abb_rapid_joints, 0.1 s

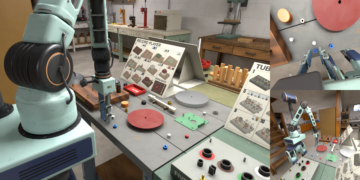R joints -29 33 10 133 -21 15 58, 298 211 29, 0 0 -100, 0 -100 0, 29. Torso joints 440. Base. Camera -65 -474 487, 56 73 -40, 79 -61 0
MoveAbsJ [-29.4,33.0,9.8,133.2,-20.9,15.3,57.7], vmax, fine, tool0;
g_MoveTo 28.9;
Set_torso [439.9];
Set_base [0.0,0.0,0.0];

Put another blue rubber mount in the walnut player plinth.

MoveAbsJ [-30.2,33.8,9.0,133.2,-21.3,14.3,58.1], vmax, fine, tool0;
Set_base [-0.1,0.2,0.0];
